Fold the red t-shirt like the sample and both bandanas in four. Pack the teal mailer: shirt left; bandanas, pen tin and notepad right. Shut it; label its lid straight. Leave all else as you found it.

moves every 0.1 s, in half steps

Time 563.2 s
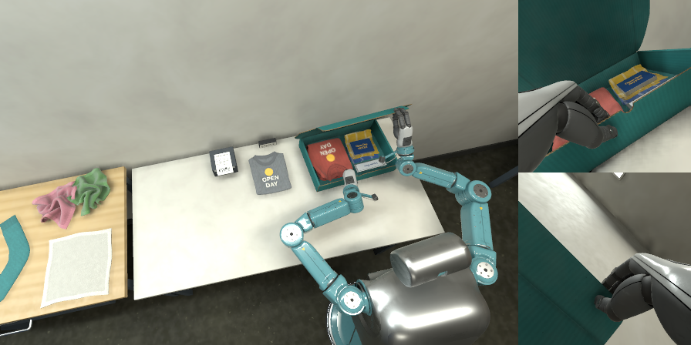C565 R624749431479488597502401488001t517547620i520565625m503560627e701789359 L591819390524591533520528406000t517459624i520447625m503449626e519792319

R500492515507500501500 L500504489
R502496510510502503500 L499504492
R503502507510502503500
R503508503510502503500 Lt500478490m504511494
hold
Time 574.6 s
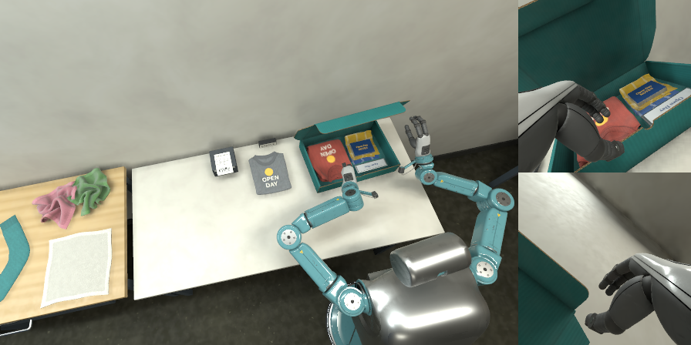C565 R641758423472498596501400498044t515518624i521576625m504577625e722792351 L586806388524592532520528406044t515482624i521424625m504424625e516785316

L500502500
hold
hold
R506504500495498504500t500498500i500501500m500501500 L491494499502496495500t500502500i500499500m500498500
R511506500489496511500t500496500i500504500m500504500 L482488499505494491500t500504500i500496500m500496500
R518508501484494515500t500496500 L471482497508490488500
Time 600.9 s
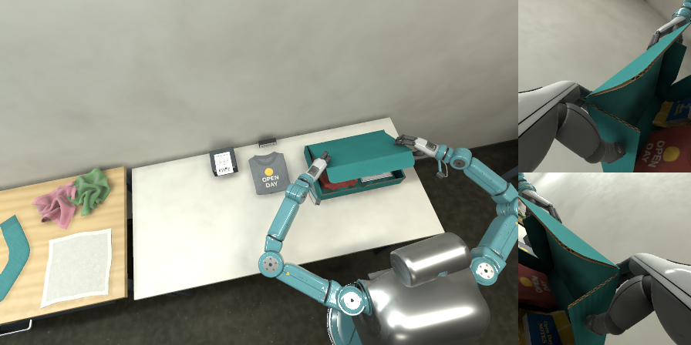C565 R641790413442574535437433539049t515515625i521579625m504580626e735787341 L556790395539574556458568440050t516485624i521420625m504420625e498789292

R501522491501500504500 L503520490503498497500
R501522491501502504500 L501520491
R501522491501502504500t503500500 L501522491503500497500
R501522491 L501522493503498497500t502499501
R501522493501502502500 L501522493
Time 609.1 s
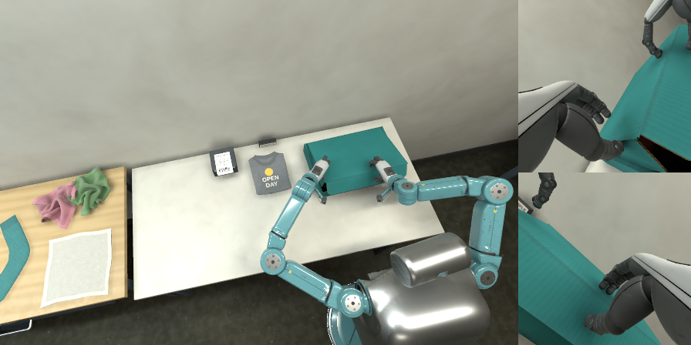C565 R611798390492594534479465592046t515516625i521576625m504578625e693754349 L555794392522589539456545422039t515481624i522427625m504427625e500782294

Rt500503500 L501482519498482501500t500496500i500504500m500505500
Ri500501500m500498500 L502496525498486501500t500496500i500504500m500504500
Rt500502500 L503502529498488501500t500496500i500504500m500504500
Rt500501500 L506502532498488501500t500496500i500504500m500504500
Rm500499500 L509502537497488499500t500496500i500504500m500504500
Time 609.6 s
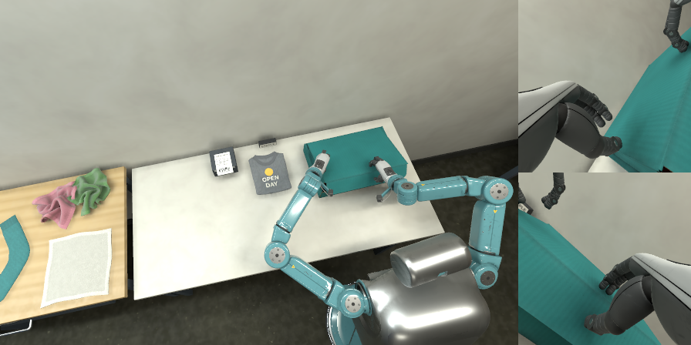C565 R611798390493594534479465592047t515516625i521577625m504578626e693754349 L556793399517590539466543416027t515475624i522433625m504433625e503779299

L510504541497488499500t500496500i500504500m500504500
L511504543498488501500t500496500i500504500m500504500e525488531
L514504546500488500500t500495500i500504500m500504500e528488532
Rt500501500 L515502548500488500500t500495500i500504500m500505500e531492535
Ri500501500 L515504548500488500500t500496500i500504500m500505500e535494538
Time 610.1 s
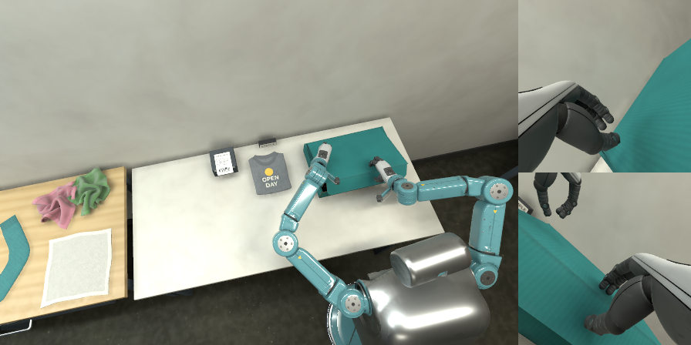C565 R611798390493594534480465592047t515515625i521577625m504578626e693754349 L559794411513591539476541412015t516469624i521439625m504439625e511776309

L516506550497490499500t500495500i500504500m500505500e538492536
L516506550497490499500t500495500i500504500m500505500
L516506550500488500500t499495500i500504500m500505500
L515508548500488500500t499495500i500505500m500505500
L516508545500488500500t500495500i500505500m500505500
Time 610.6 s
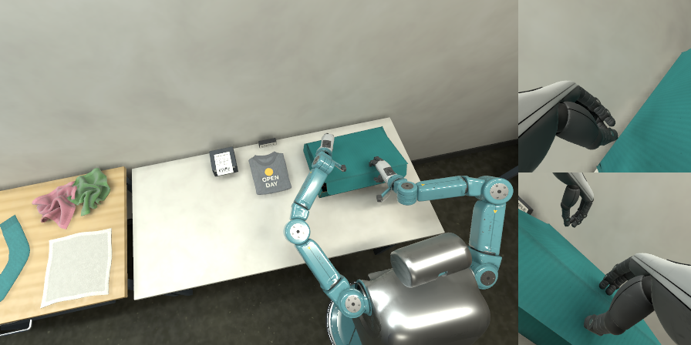C565 R611798390493594534480465592048t515515625i521578625m504578626e693754349 L564796424510592539485540410001t515462625i522445625m504447625e522775319

L515508543500488500500t500495500i500505500
L515508542498488501500t500498499i499501499m500501499
L514510540498488501500t501489496i499507497m500504498
L514514540499486498500t502479491i498514494m501507497
L514520540499486498500t504472487i498519492m501510496
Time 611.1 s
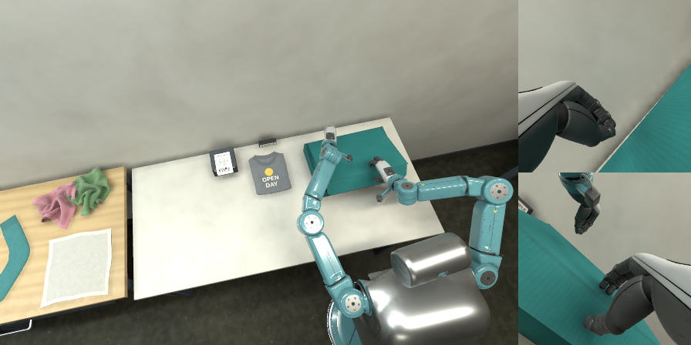C565 R611798390493594534480465592048t515515625i521578625m504578626e693754349 L567799435506592538496538408000t514456623i520448625m504451624e535776327

L514526540499486498500t503481492i499513495m501506498
L512530534500486500500t502490496i500507497m500502499
L509532522500488500500t500499499i500502499m499499500
L505530513500490500500t500501499i500501499m499499500
L502526506500494500500i500501500
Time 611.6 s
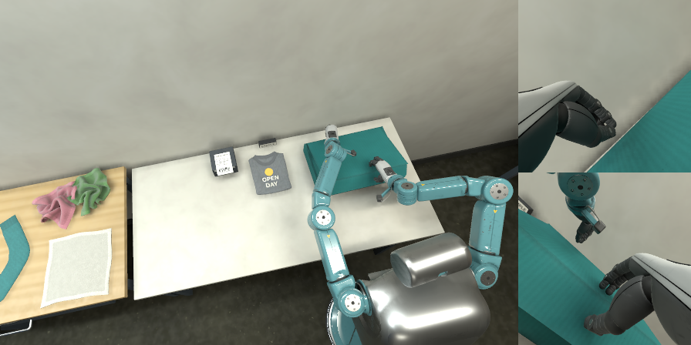C565 R611798390493594534480465592048t515515625i521578625m504578626e693754349 L570807441503593538506537407000t515458623i522448625m504451625e546780332

L502520499
hold
L500504500
Lt500498500
hold
L500502500m500501500
L500506500
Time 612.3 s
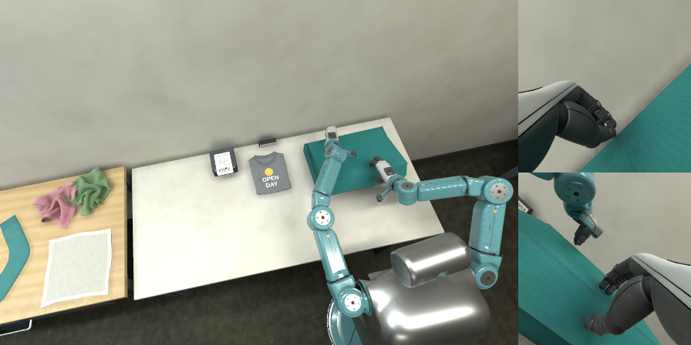C565 R611798390493594534480465592048t515515625i521578625m504578626e693754349 L570809441503593538506538408000t515458623i522448626m504451625e546781332

L498510501i500502499
L498510501t500497499
L500510500
L500508500
L500508500
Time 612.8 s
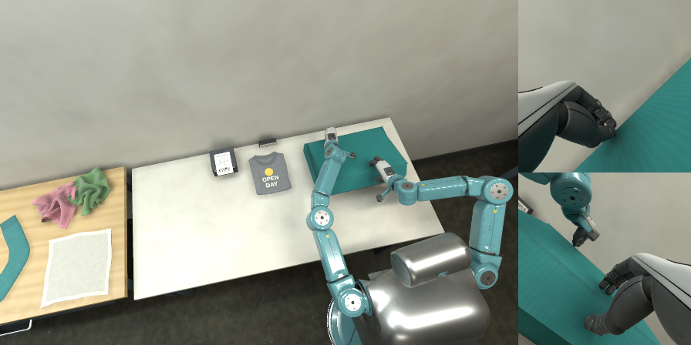C565 R611798390493594534480465592048t515515625i521578625m504578626e693754349 L570811441503592538506538408000t515457623i522448625m504451625e545782332

L500510500
L501512502t501491497i499507497m501502498
L501514502t502481492i498514494m501506496
Lt504474486i498520490m501509494
L499512503t503476487i498518491m500509495
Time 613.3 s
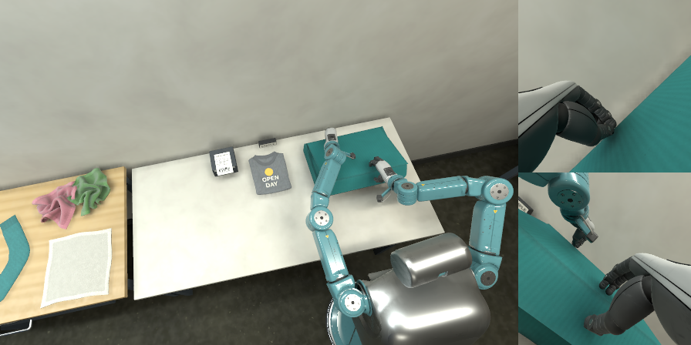C565 R611798390492594534480465592048t515515625i521578625m504577626e693754349 L570812441503592538506538408000t514453622i522448625m505451624e545782332

L499512503t502485492i499513494m500506497
Lt502492496i501510496m500504498
Lt503496499i501507498m501502500
Lt501501501i499503499m501501500
Li498504499
L500510500
R499502503503500501500 L500512500t501499500i498507497
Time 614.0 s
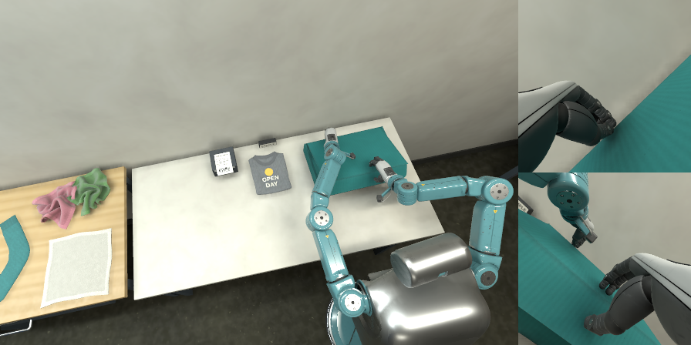C565 R611798390493594534480465592048t515515625i521578625m504577626e693754349 L570812441503592538506538408000t515452622i522446626m504450625e545783332

R500502504504500500500 L500514500t501498500i499508497
R499502507507500501500t500501500m500501500 L500516500t501497500m500503499
R499502507507500501500t500499500i500502500m500503500 Lt501500501i499507498m500503499
R497502510507500501500
Rt500500499i500502500 L499518503
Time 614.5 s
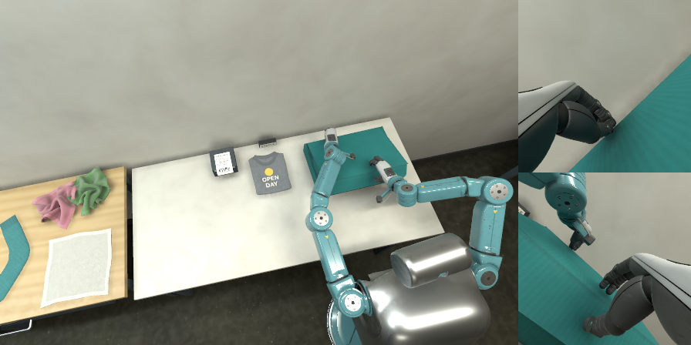C565 R611798391491592539480460590053t515511625i521579625m504579626e693754349 L570812441503592539506539408000t515451622i521445627m504449626e544783332

hold
Rt501503499
hold
Rt501504500
R499504507503498501500t500505500
R497504510504498500500
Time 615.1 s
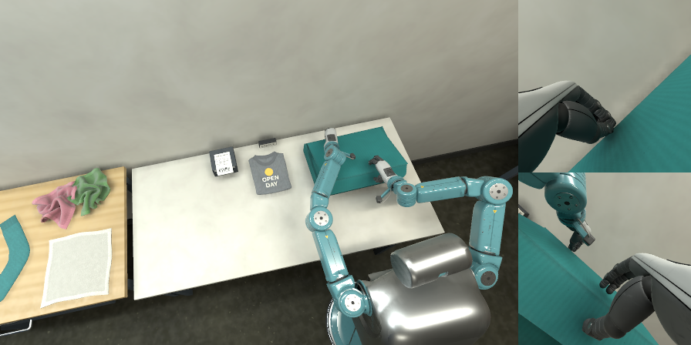C565 R611798391491591540479459589055t515510624i521580625m504580626e693754350 L570812441503592539506539408000t515451622i521445627m504449626e544783332

R496504512505500502500t500506501
R496504512505500502500t501507501
R497504514 L501520502
R497502514504500500500t502509500
R496502517t502510500
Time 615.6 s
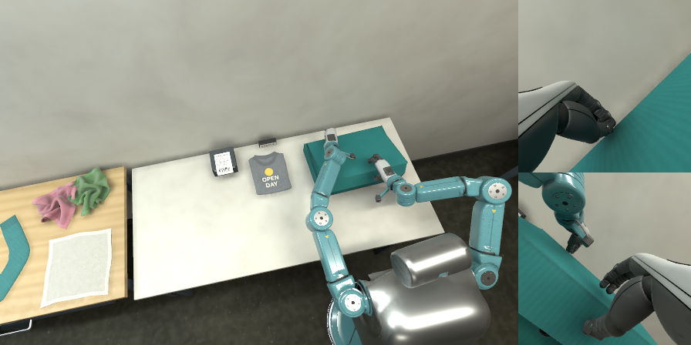C565 R610798393490590543479456587056t514509625i521580625m504580626e693755350 L570812441503592539506539408000t514451622i521445627m504449626e544783332

R495504515t503511500
R496504517t503512499
R496502517498500501500
R494504517t504513499
R493504516498500501500t505513499
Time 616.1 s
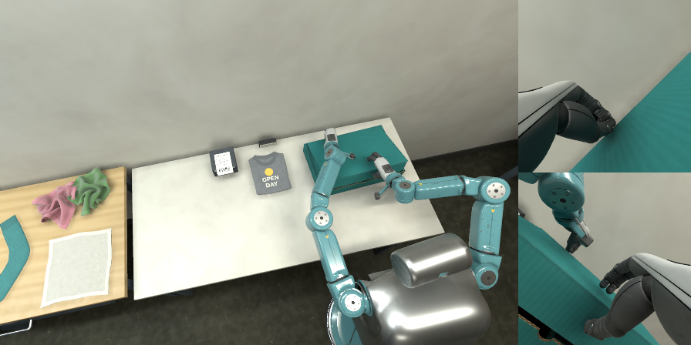C565 R610799396490590542479457588054t512511624i521580625m504580626e693756351 L569812441502592539506539408000t514450622i521445627m504449626e545783332

R493504516t506513499
R494502513498500501500t506514499
R496502510t507514499
hold
Rt507514499
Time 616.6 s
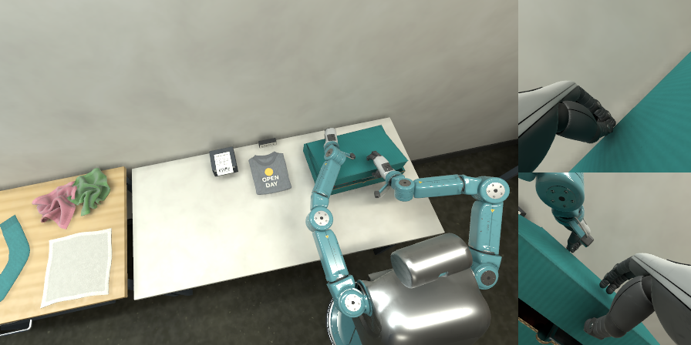C565 R610799397491591540479459589053t513511624i521580625m504580626e693756351 L569812441502592539506539408000t514450622i521445627m504448626e545783332

R495504509t508515499
hold
hold
R494506507t508515499
R496508506503502501500
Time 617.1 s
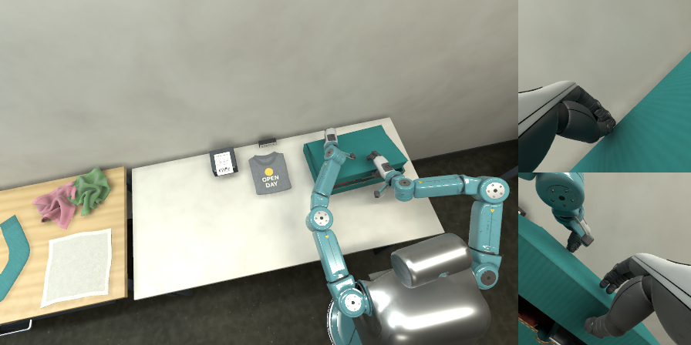C565 R610799397491591540479459589052t514513624i521580625m504580626e693757351 L569812441502592539506539408000t514450622i521445627m504448626e545783332

R496512506t509515499
R494516507503500503500
R493518505503500503500
R495518504 L502522499
R495518504504502500500t507512499
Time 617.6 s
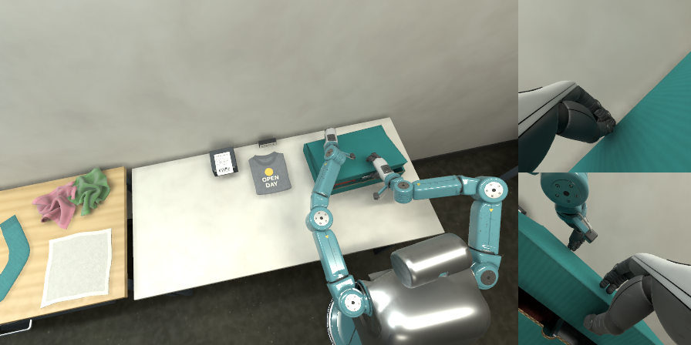C565 R610802397490590542479457588049t516516624i521580625m504580626e693758352 L569812441502592539506539408000t514450622i521445627m504448626e544783332

R496516506t507511499e493504503
R495516504505500502500t506510499e496502501
R495516504
R495518504t506509499
R496516501503500501500
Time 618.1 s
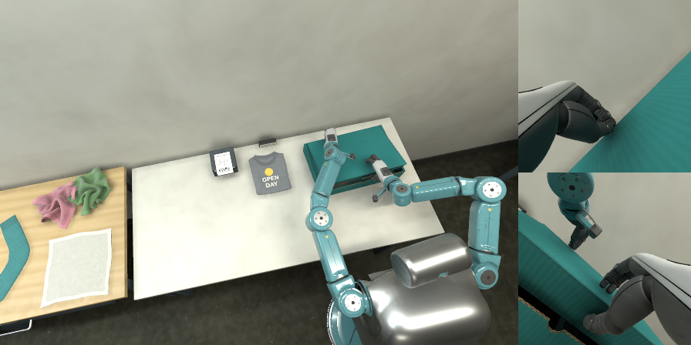C565 R610805396490589544479454587050t517516624i521580625m504581625e692759352 L569812441502592539506539408000t514451622i521445627m504448626e544783332

R496516501503500503500t505509500
R496514501t505508500
R495512504503502501500
R495510504t504508499
Rt504508499m500499499
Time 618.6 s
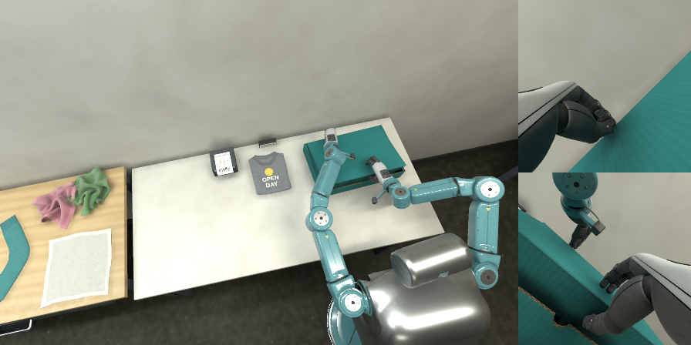C565 R610807396490588546480452586051t516514625i521580625m504581626e692760353 L569812441502592539506539408000t514451622i521445627m504448626e544783332

hold
Rt504508499
Rt503507499m500498500
R497504503498500501500
R496502501
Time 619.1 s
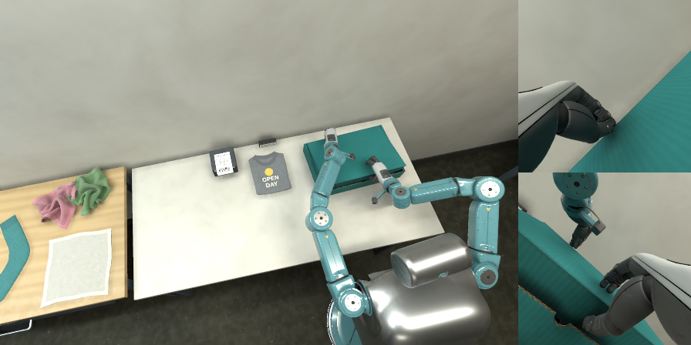C565 R610807395489588546480453586053t516513624i521580625m504581625e692760353 L569812441502592539506539408000t514451622i521445627m504448626e544783332

R497502499496498500500
R499502496494498500500
R499502492493498499500t503508500
R500502489493498499500m500495500
R502502488491498499500
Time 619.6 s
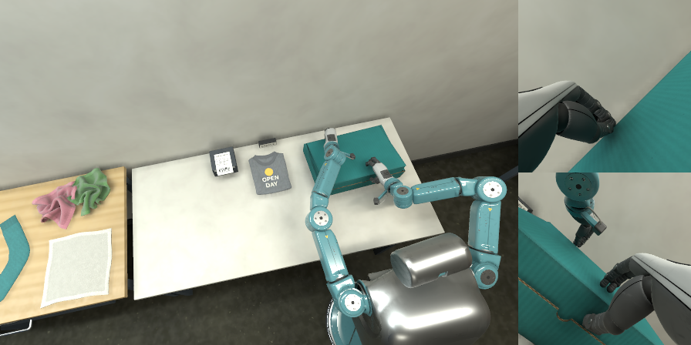C565 R611807393489591541478457588051t518517625i521582625m504583626e693759352 L569812441502592539506539408000t514451622i521445627m504448626e544783332

R502506488491500499500t501506499i500498500m500494499
R502508488493500499500t499503499m500494499
R503508490493500499500t497495500m500494499
R503508492t497493500e503494497
R501512493t498493501
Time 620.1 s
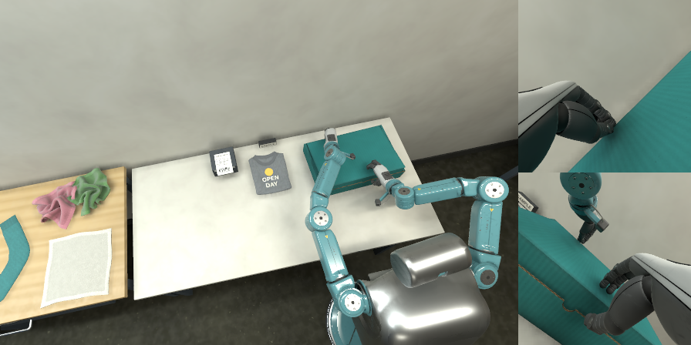C565 R611808390490592537478462590049t516516624i521580625m504579625e694759352 L569812441502592539506539408000t514451622i521445627m504448626e544783332

R500516494
R500516496
R501516497m500498500 Lt501499500i499509497
R500516500 Lt502498499
R500514500 Lt502497498i499510496
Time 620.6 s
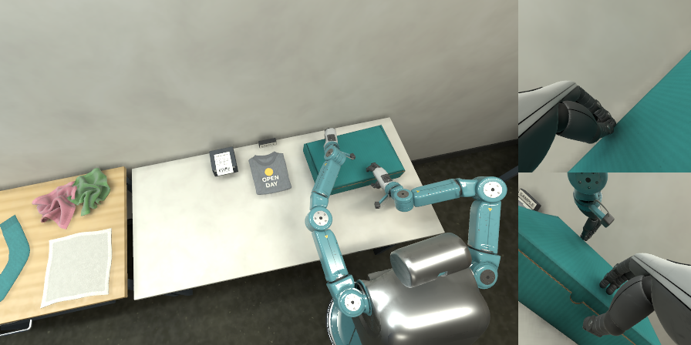C565 R612811389490592537477462590051t516513625i521580625m504579625e694760353 L569812441502592539506539408000t514452622i521445627m504448626e544783332

R500512500m500499500 Lt502496498m501505498
R500510500 Lt502494498i499511496
Li499511496
Lt502492497m500506497
Rm501499500 L503518501t502491496i499512495
Lt502490496i499513495m500507497
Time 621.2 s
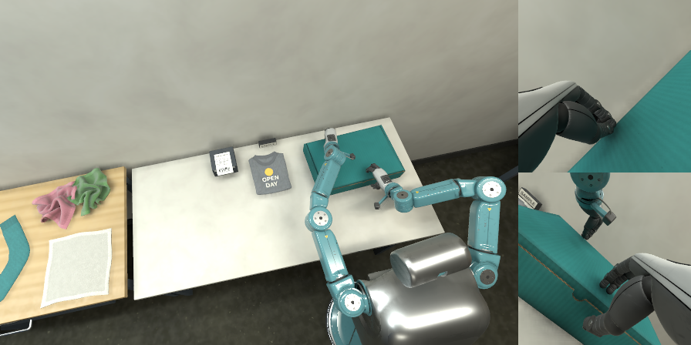C565 R612812389490592537477462590052t516513625i521580625m504580625e694761353 L569812441502592539506539408000t514452622i522447626m504448625e544783332

R499504503 L501520502t503490495i498513494
Lt503489495i498513494
R499506503 Lt503488495i498514494m501508497
R499508503 Lt504487494
R499510503m499500500 Lt504486494i498515494
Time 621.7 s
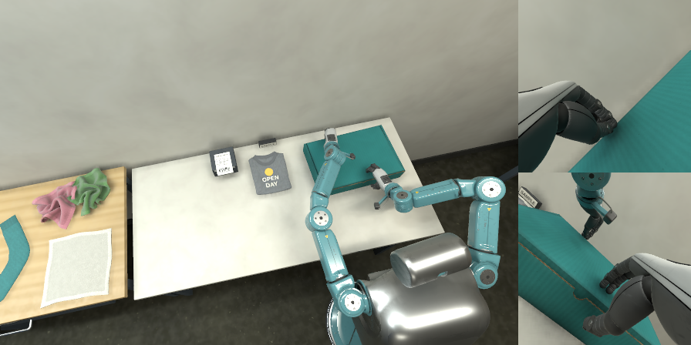C565 R612813389490593537478462590051t516513625i521580625m505579625e694761353 L569812441502592539506539408000t514451622i523449625m504449625e544783332

R499508503 Lt503485493i497514493m501508496
R499508503 Li496514493m501509496
R499508503 Lt503485492i495512494
R499508503m500501500 Lt503484492
R499508503 Lt503490495i496508496m500508497
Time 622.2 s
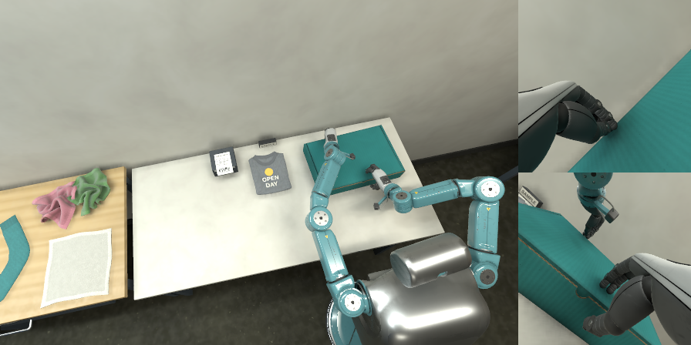C565 R612814388490592537478462590052t516513625i521580625m504580625e693762353 L569812441502592539506539408000t514449621i522452624m504448625e544783332

R499510503 Lt502498499i498504499m500505499
Lt501506501i500499501m500502500
R500508504m500500501 L500520500t501506501i501499501m500502500
R500510504 Li501499500
R500510504 Lt500505501i501499500m500502500
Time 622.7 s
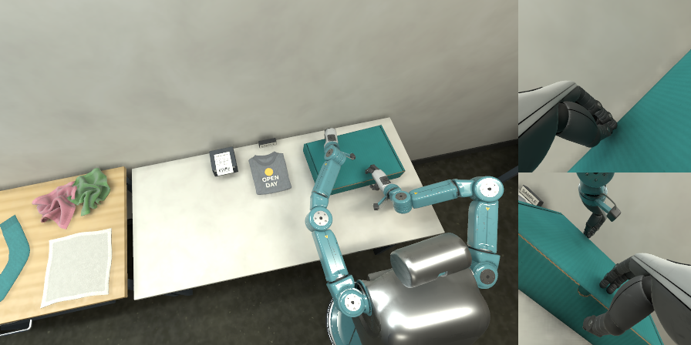C565 R612816388490592537477462590052t516513625i521580625m504580625e693762354 L570812441502592539506539408000t513452621i523450625m503448625e544783332

R499510503 Lm500502500
R499508503
R499510503m501500501 Lt500504501i500499501
hold
hold
